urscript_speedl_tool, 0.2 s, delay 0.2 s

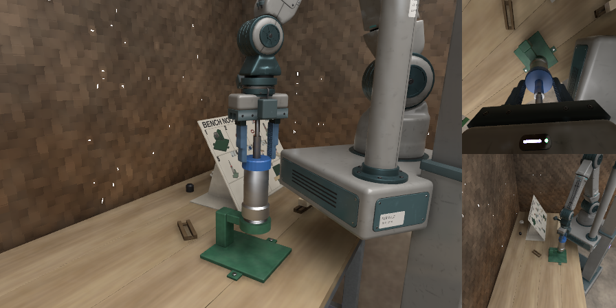R 54 152 617, 0 100 0, 91 0 42, 57. Base. Camera 390, 0 24 97, 100 0 0

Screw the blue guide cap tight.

speedl(in_tool([0.000, 0.000, 0.000, 0.00, 0.00, 0.00]), a=5)
rq_move(84)
set_base([0.000, 0.000, 0.00])
